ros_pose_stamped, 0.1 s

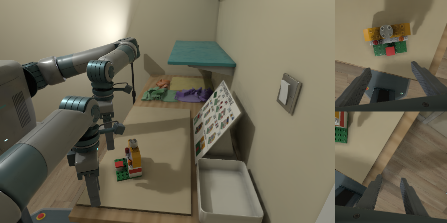R 463 -220 917, 0 0 -100, 32 -95 0, 44. L 447 17 946, 1 -1 -100, 31 -95 1, 96. Base. Camera 658 -642 1384, 1 90 -44, 100 0 2
right_pose: {position: {x: 0.4626, y: -0.2198, z: 0.9168}, orientation: {x: -0.987, y: -0.160, z: 0.002, w: 0.001}}
right_gripper: {position: 0.0443}
left_pose: {position: {x: 0.4467, y: 0.0166, z: 0.9462}, orientation: {x: 0.987, y: 0.159, z: 0.002, w: 0.003}}
left_gripper: {position: 0.0956}
base: {forward: 0.0000, left: 0.0000, turn_left: 0.000}

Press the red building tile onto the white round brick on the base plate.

right_pose: {position: {x: 0.4628, y: -0.2198, z: 0.9170}, orientation: {x: -0.987, y: -0.160, z: 0.002, w: 0.000}}
left_pose: {position: {x: 0.4342, y: 0.0120, z: 1.0015}, orientation: {x: 0.987, y: 0.159, z: 0.001, w: 0.002}}
left_gripper: {position: 0.1000}
